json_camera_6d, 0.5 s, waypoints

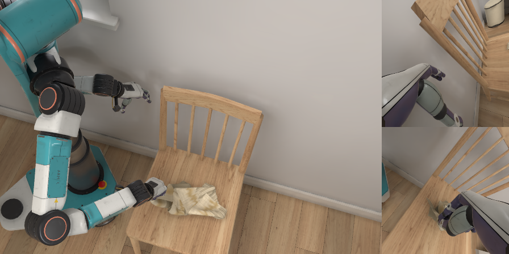R -148 268 1585, -3 64 77, 46 -67 58, 0, tips 16 41 122, 24 48 119, 7 49 123, -8 29 64, -17 31 57. L -221 -89 1669, -3 48 88, -88 41 -26, 93, tips 15 10 122, 23 -103 119, 6 -105 123, -9 -32 79, -18 -32 71. Camera 2142, 3 -48 -88
{"right": {"position": [-0.148, 0.268, 1.585], "rotation": [-0.886, -0.373, 0.277, 0.464, -0.674, 0.575], "gripper": 0.000, "thumb": [0.016, 0.041, 0.122], "index": [0.024, 0.048, 0.119], "middle": [0.007, 0.049, 0.123], "ring": [-0.008, 0.029, 0.064], "little": [-0.017, 0.031, 0.057]}, "left": {"position": [-0.221, -0.089, 1.669], "rotation": [0.479, 0.777, -0.409, -0.877, 0.406, -0.256], "gripper": 0.093, "thumb": [0.015, 0.010, 0.122], "index": [0.023, -0.103, 0.119], "middle": [0.006, -0.105, 0.123], "ring": [-0.009, -0.032, 0.079], "little": [-0.018, -0.032, 0.071]}}

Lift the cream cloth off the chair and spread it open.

{"right": {"position": [-0.115, 0.249, 1.501], "rotation": [-0.704, -0.502, 0.501, 0.705, -0.413, 0.577], "gripper": 0.000, "thumb": [0.017, 0.059, 0.113], "index": [0.021, 0.043, 0.117], "middle": [0.005, 0.038, 0.117], "ring": [-0.008, 0.029, 0.063], "little": [-0.017, 0.031, 0.057]}, "left": {"position": [-0.221, -0.089, 1.669], "rotation": [0.479, 0.777, -0.410, -0.877, 0.406, -0.256], "gripper": 0.093, "thumb": [0.015, 0.010, 0.122], "index": [0.023, -0.103, 0.119], "middle": [0.006, -0.105, 0.123], "ring": [-0.009, -0.031, 0.078], "little": [-0.018, -0.032, 0.071]}}
